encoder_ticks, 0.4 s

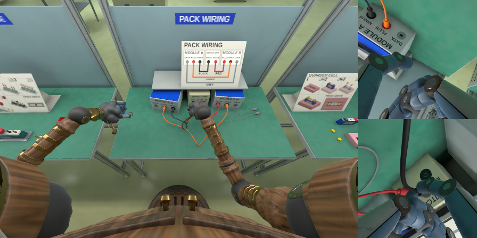R joints 58 11 -80 113 -7 -75 25, 714 -119 117, 69 1 -72, 72 1 69, 0, tips 0 34 115, 12 0 179, 0 -8 140, -11 0 178. L joints 97 61 -108 127 54 -49 4, 616 330 205, 62 -36 -70, -60 35 -72, 0, tips 0 -35 115, 24 0 179, -1 8 140, -25 1 179. Torso joints 495. Base. Head 0 56. Camera 106 3 878, 56 0 -83, 0 -100 0
2705,2173,1135,3338,1971,1199,2329,0,0,34,115,12,0,179,0,-8,140,-11,0,178,3150,2739,823,3490,2658,1492,2092,0,0,-35,115,24,0,179,-1,8,140,-25,1,179,495,0,0,2048,2049,2686

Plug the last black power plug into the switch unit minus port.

2701,2178,1140,3310,1987,1217,2321,0,0,35,122,-1,0,171,0,-16,127,1,0,172,3150,2739,823,3490,2657,1492,2092,0,0,-35,122,24,0,179,0,16,127,-25,0,179,495,0,0,2048,2048,2686
